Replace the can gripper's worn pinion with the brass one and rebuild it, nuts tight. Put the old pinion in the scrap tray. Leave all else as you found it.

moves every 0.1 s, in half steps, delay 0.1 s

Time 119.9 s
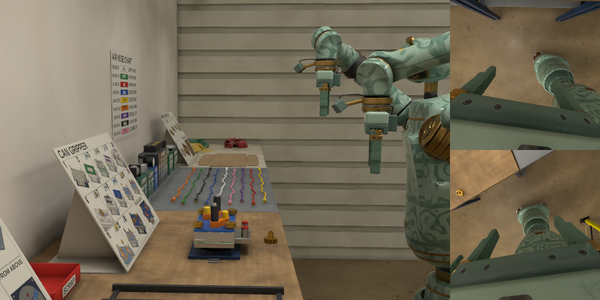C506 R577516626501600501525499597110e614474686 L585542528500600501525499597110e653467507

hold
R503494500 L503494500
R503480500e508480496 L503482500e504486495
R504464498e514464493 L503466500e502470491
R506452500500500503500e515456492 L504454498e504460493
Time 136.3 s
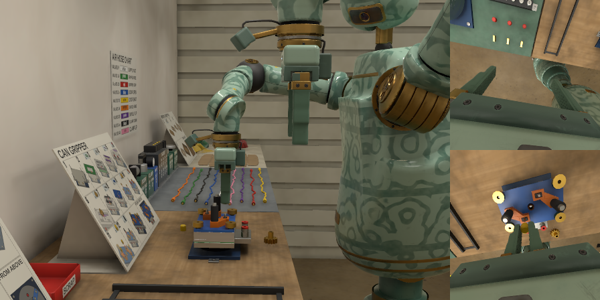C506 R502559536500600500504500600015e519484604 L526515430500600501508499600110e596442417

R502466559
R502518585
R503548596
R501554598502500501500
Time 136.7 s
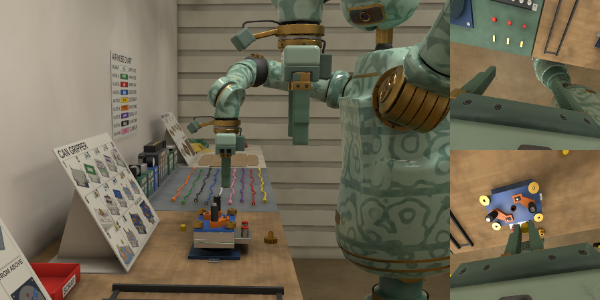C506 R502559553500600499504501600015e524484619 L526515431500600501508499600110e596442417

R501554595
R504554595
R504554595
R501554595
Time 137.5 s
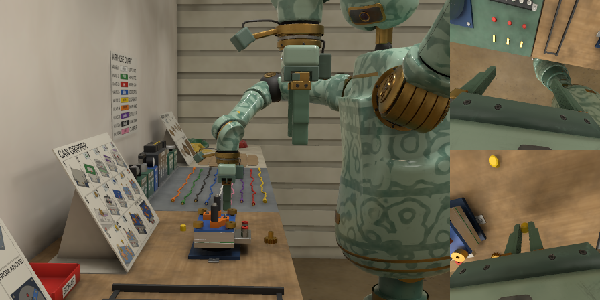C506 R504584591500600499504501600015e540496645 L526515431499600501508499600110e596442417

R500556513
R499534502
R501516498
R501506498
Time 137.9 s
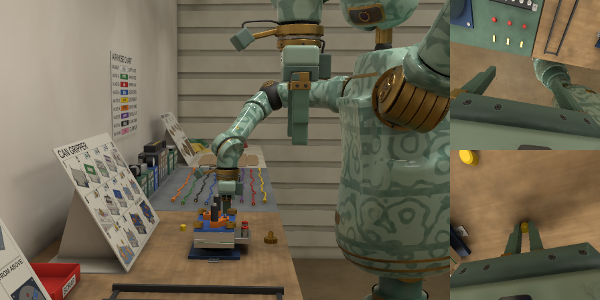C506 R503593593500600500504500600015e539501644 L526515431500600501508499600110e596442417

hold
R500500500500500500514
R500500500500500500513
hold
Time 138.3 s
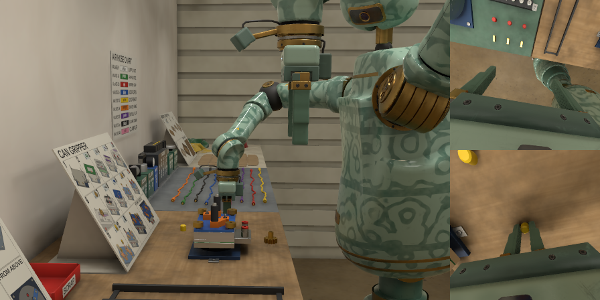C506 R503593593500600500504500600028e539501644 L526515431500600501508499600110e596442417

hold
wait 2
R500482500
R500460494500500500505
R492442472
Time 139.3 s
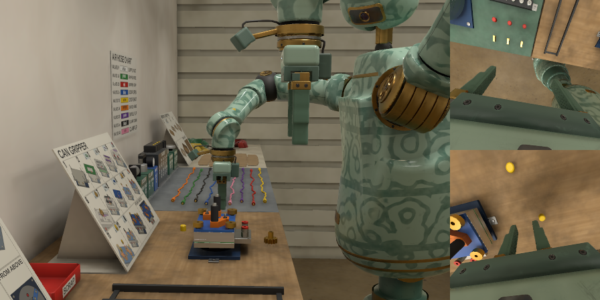C506 R498574578500600500504500600030e532491636 L526515430500600501508499600110e596442417

R473434417
R475434418
R475436418
R471440416
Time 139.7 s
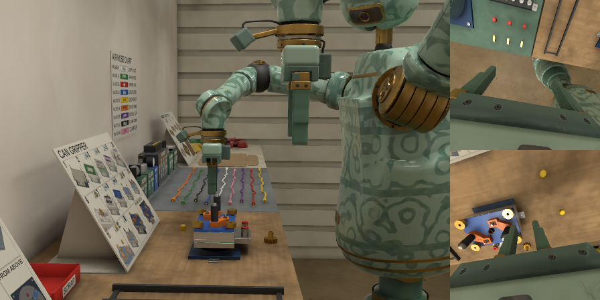C506 R492560560500600500504500600030e525484621 L526515431500600501508499600110e596442417

R473454417
R480508436
R488564464
R493586486
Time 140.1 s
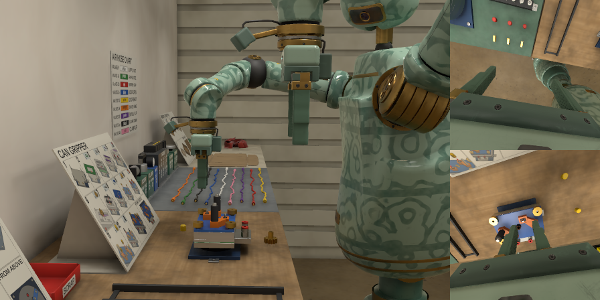C506 R487561546500600500504500600030e520486608 L526516430500600501508499600110e596442417

R497578497
R502560501
R502538501
R502520501
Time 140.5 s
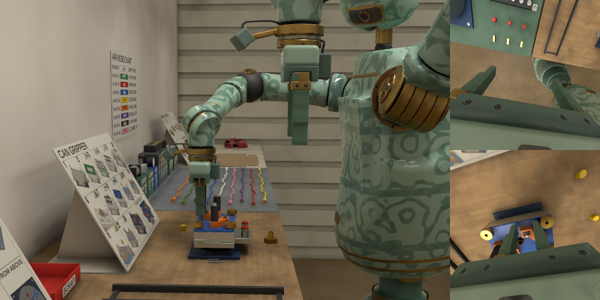C506 R487574545500600500504500600030e518494606 L526515430500600501508499600110e596442417

R500508503
hold
hold
R502500501500500500470
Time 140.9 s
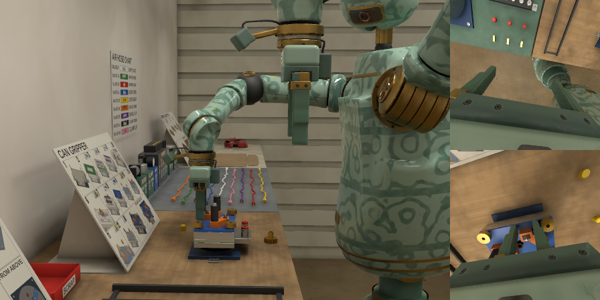C506 R487575546500600500504500600030e518495606 L526515431500600501508499600110e596442417

hold
hold
hold
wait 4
R501486498
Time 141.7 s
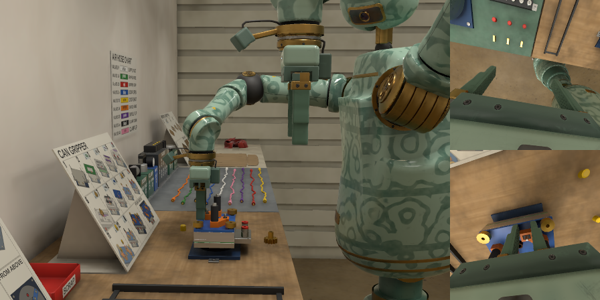C506 R487575546500600500504500600023e518495606 L526515431500600501508499600110e596442417

R501470498
R500456500
R503452505
R518468528
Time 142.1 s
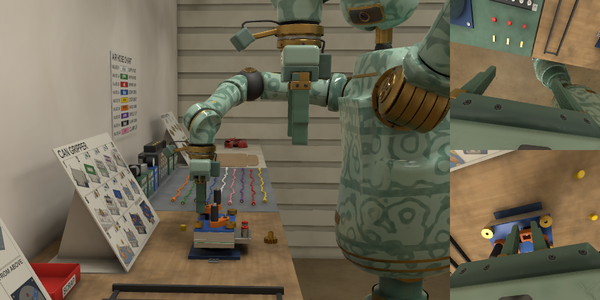C506 R487568546499600500504500600023e519490608 L526515430500600501508499600110e596442417

R533494554
R543518570
R546534578
R548542580
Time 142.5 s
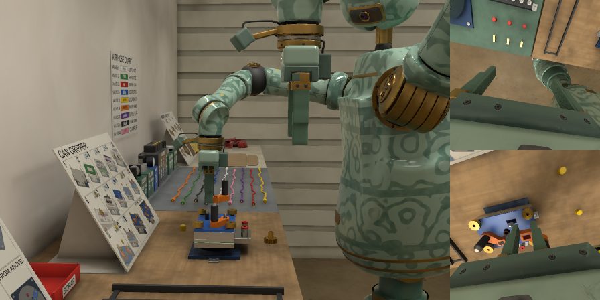C506 R494568558499600500504500600023e524489622 L526515431500600501508499600110e596442417

R548544580
R548544580
R548544580
R548542580
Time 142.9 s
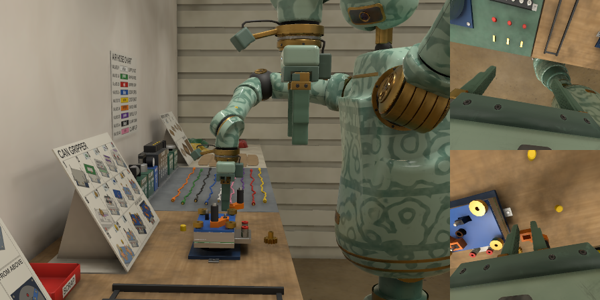C506 R505578575499600499504501600023e533493638 L526515431500600501508499600110e596442417

R548542577
R541546563
R529546546
R513536524
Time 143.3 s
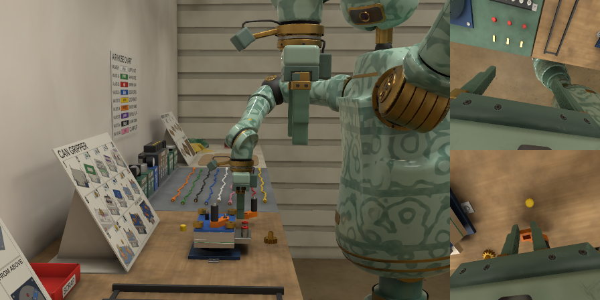C506 R515588590500600499504501600023e543498648 L526515431500600501508499600110e596442417

R504526508
R500514500
R501506498
hold
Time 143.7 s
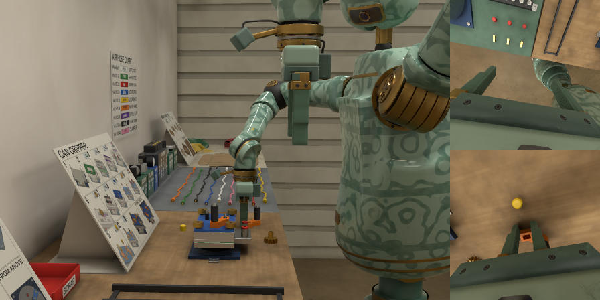C506 R516593592500600499504501600023e543500648 L526515431500600501508499600110e596442417

R500504500500500500514
R500504500500500500507
hold
hold
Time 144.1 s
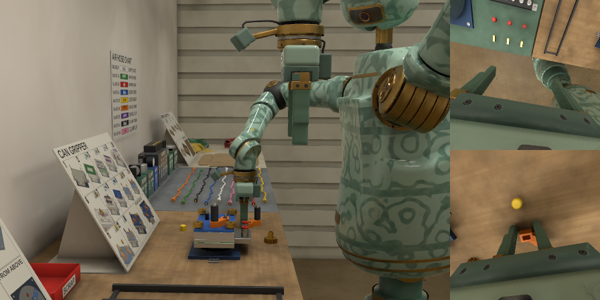C506 R516593592500600500504500600030e543500648 L526515431500600501508499600110e596442417

hold
R500500500500500500500
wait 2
R501482498
R500460497
R498434487
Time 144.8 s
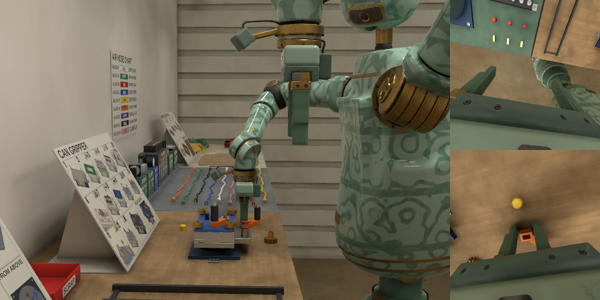C506 R516591592500600500504500600030e543498648 L526515431500600501508499600110e596442417

R496418471
R491428440
R485450412
R483462399
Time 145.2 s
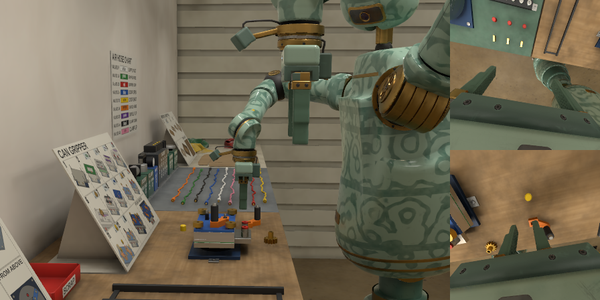C506 R514576583500600500504500600030e537491642 L526515431500600501508499600110e596442417

R484464398
R486464399
R486464399
R484464401
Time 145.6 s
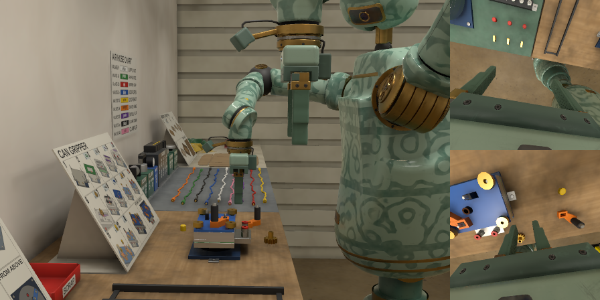C506 R510568561500600501504499600030e525487623 L526515431500600501508499600110e596442417

R484466401
R483482405
R486504415
R491536448
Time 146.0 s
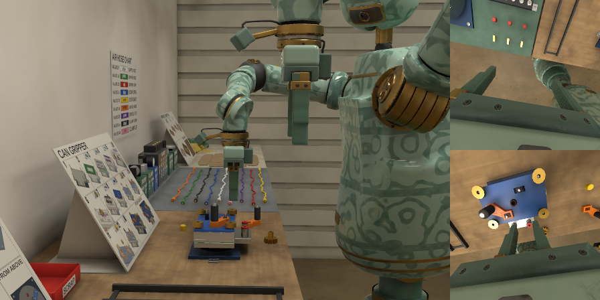C506 R506563539500600501504499600030e519487604 L526515430500600501508499600110e596442417

R497558482
R500554500
R499538504
R500520503
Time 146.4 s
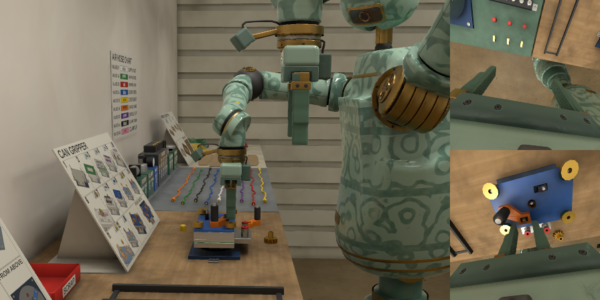C506 R505573535500600501504499600030e517494601 L526515431500600501508499600110e596442417

R502508501
hold
hold
R500498500500500500470
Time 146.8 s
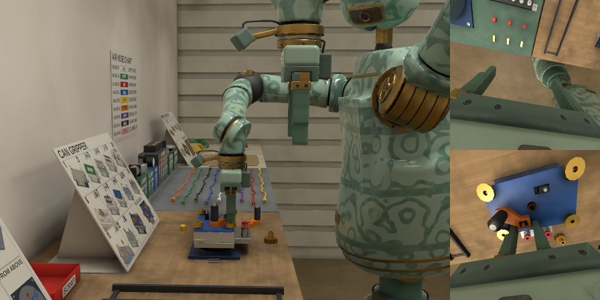C506 R505575535500600500504500600030e517494601 L526515430500600501508499600110e596442417

hold
hold
hold
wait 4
R502484501
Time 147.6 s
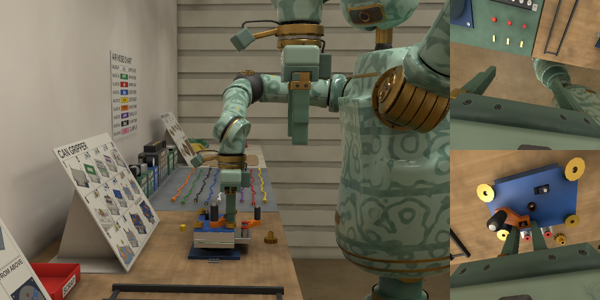C506 R505575535500600500504500600023e517494601 L526515431500600501508499600110e596442417

R502468501
R502452501
R499442504500504500500
R484450528498508499500
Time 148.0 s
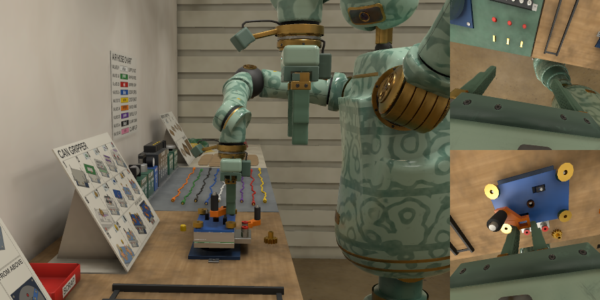C506 R505566535500600500505500600023e518488603 L526515430500600501508499600110e596442417

R468470557498510499500
R456498578500512500500
R449522588502512501500
R448532592502512501500
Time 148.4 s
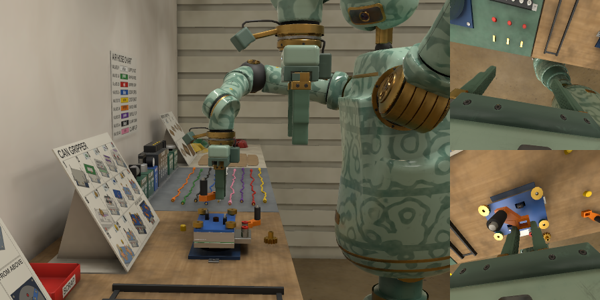C506 R496564551500600500514500599023e522487615 L526515431500600501508499600110e596442417

R448532592500512500500
R450532591500512500500
R450534591502512501500
R448532590502512501500
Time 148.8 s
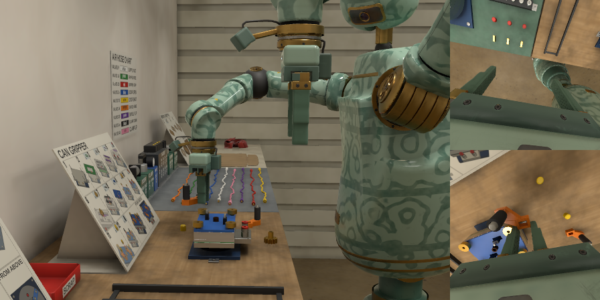C506 R485572571501600500523500597023e525492625 L526515431500600501508499600110e596442417

R447532591502510501500
R448536590502510501500
R453540584502512501500
R468558557500512503500
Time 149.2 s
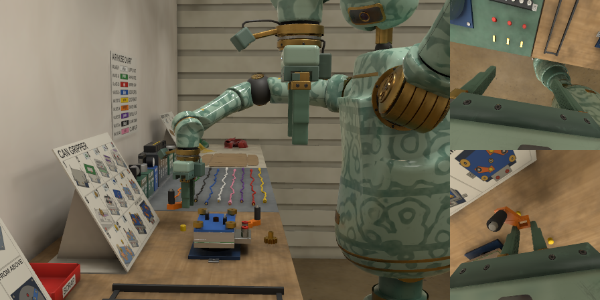C506 R474580590501600500531500595023e528498630 L526515431500600501508499600110e596442417

R485570527499508502500
R496558507
R498536499502502501500
R500516497
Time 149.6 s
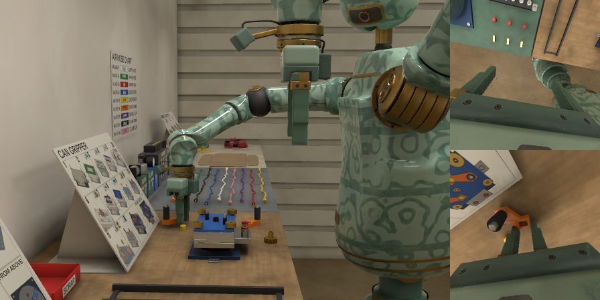C506 R471593594500600500535500594023e527505628 L526515431500600501508499600110e596442417

R503506497
hold
R500500500499500502515
R500498500500500500507
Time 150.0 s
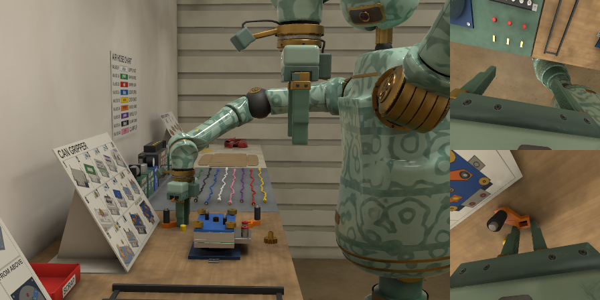C506 R472593594500600500535500594028e527506628 L526515431500600501508499600110e596442417

hold
hold
hold
hold
R501482498500502500500
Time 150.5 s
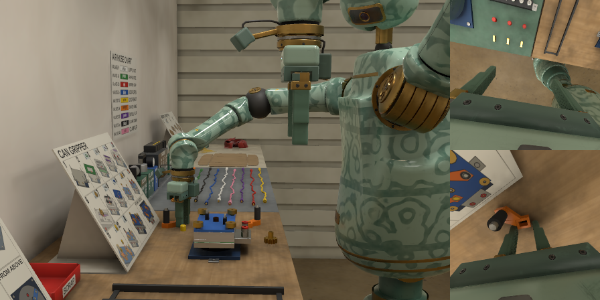C506 R472593594500600500535500594030e527506628 L526515431500600501508499600110e596442417

R505462494500508500503
R525456474499520502500
R546460452498532499500
R556462440498538499500
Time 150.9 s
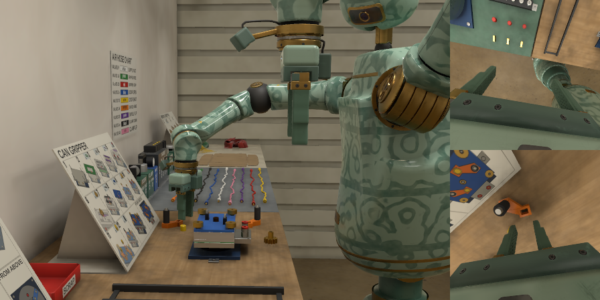C506 R477585588500600500548500588033e528500630 L526515431500600501508499600110e596442417

R557466435500538500500
R558468437500538500500
R560466435498538499500
R560466435498536499500
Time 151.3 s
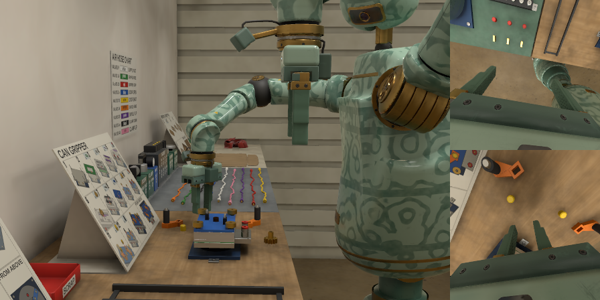C506 R489578574499600500571501570033e528496630 L526515431500600501508499600110e596442417

R558466437498536499500
R557466435498538499500
R557470438500538497500
R547488451500534497500
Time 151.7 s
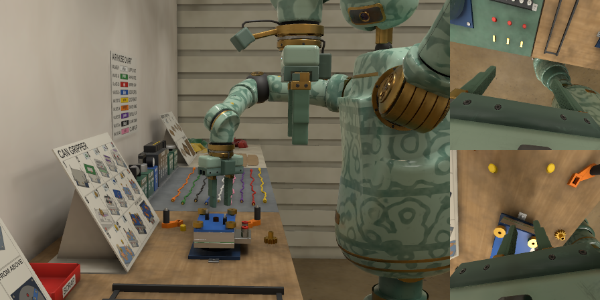C506 R502570560500600500588500547033e525494625 L526515431500600501508499600110e596442417

R532508465498526499500
R515522482498514499500
R505526494500512500500
R502518501500542500500
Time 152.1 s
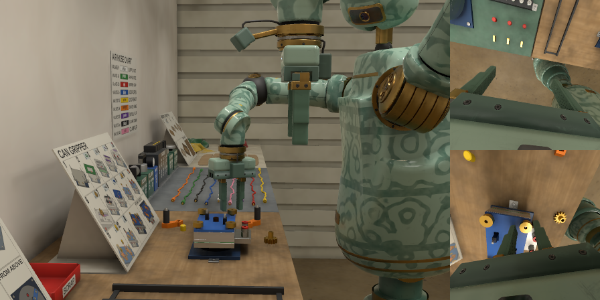C506 R506574555500600500594500533033e523497622 L526515431500600501508499600110e596442417

R502504501498578499500
R500500500497594500500
R500500500500598500500
R502500501500598500500
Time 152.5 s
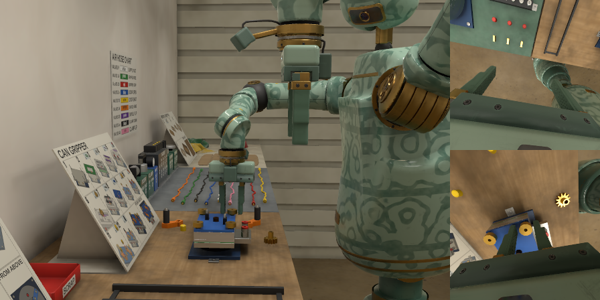C506 R506575555500600500595500468033e524502623 L526515431500600501508499600110e596442417

R500500500500598500500e505532507
R502500501500598500500
R502500501500598500500
R502500501500598500500
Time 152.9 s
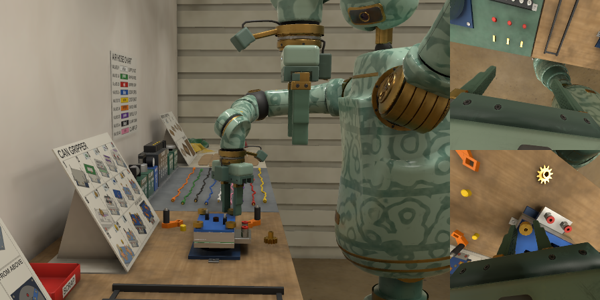C506 R506575555500600500548500412033e525509624 L526515431500600501508499600110e596442417

R500500500500598500500
R500498500500596500500
R500500500500596500500
R502500501500598500500
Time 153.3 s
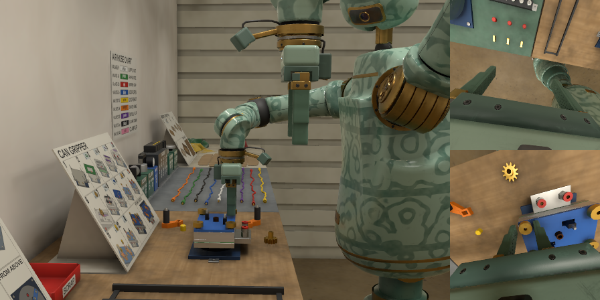C506 R506575555500600500476500403033e526515625 L526515431500600501508499600110e596442417

R502500501500598500500
R503500500500598500500
R501500498500598500500
R500500500500598500500
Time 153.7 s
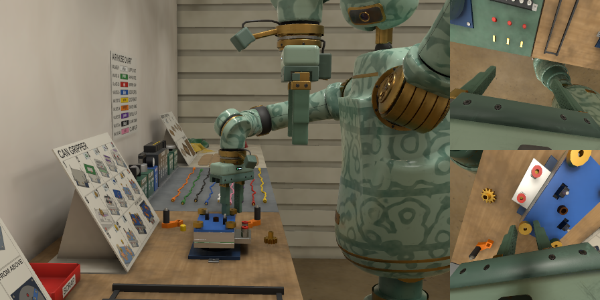C506 R506575555500600500416500446033e528521624 L526515431500600501508499600110e596442417

R502500501498590499500
R502500501500554500500
R502500501500518500500
hold
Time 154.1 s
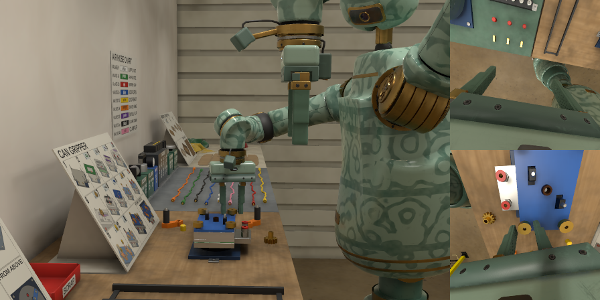C506 R506575556500600500401500487033e529525624 L526515431500600501508499600110e596442417

R500498500500500500500
hold
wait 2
R501500496
R502498494500500500467
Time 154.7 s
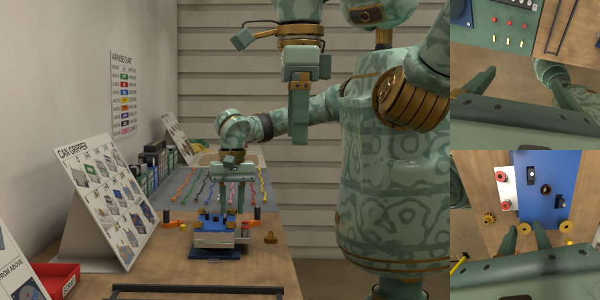C506 R506575555500600500401500487033e529525624 L526515431500600501508499600110e596442417

hold
hold
hold
R501498498500492500500
R498498499500454500500
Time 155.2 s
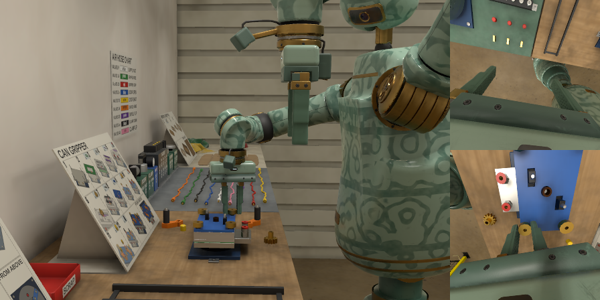C506 R506575555500600500401500486024e528525623 L526515431500600501508499600110e596442417

R498498499499412502500
R500498500500396503500
R499498502500394503500
R497498500500392503500
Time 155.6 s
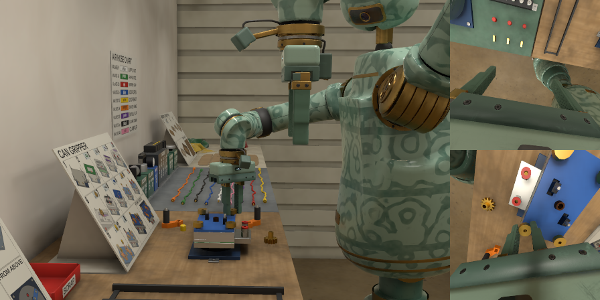C506 R506575555500600500429500430022e527518624 L526515431500600501508499600110e596442417

R497498500500392503500
R497498500500392503500
R496498499500392503500
R496498499500392503500
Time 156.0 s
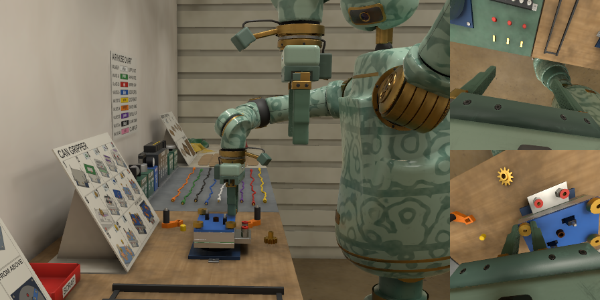C506 R507575555501600500503500400022e525511624 L526515431500600501508499600110e596442417

R496498499500394503500
R496498499500392503500
R496498499500392503500
R497498497500392503500
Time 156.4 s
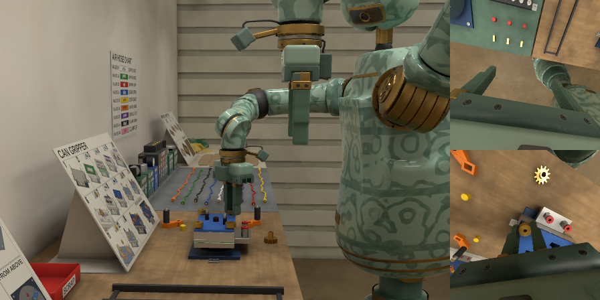C506 R506575555501600500575500434022e524504624 L526515431500600501508499600110e596442417

R497498497500392503500
R497498497500392503500
R497498497500392503500
R498498499502392501500
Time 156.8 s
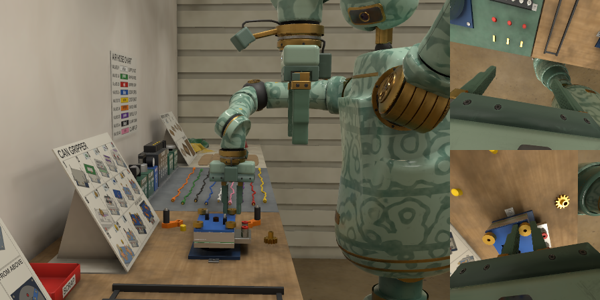C506 R506575556500600500599500510022e524498622 L526515431500600501508499600110e596442417

R498498499502392501500
R500498497500392503500
R500498497500392503500
R501498498502392501500
